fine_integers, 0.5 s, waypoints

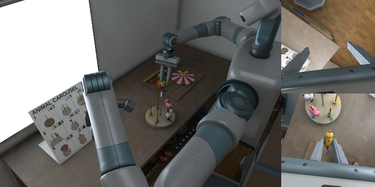R 516 -243 901, -2 23 -97, 100 10 0, 27. L 384 481 1154, 0 0 -100, -55 83 0, 128. Base. Camera 19 877 1818, 39 -67 -63, -86 -50 -1
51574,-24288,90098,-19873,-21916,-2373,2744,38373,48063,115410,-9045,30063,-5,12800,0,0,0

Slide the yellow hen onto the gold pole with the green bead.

49731,-15034,92149,-27313,-12947,-3402,1929,38371,48024,115431,-8955,30191,39,12800,-16,9,5
